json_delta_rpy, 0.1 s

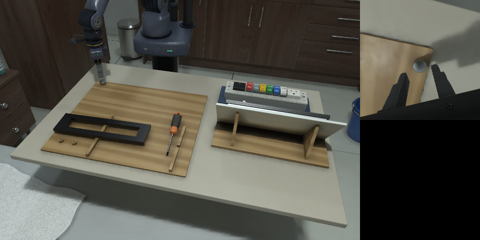R 476 -161 70, 0 0 -100, -92 -40 0, 40. Base. Camera 1504 320 715, -76 -10 -64, -14 99 0

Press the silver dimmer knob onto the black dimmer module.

{}
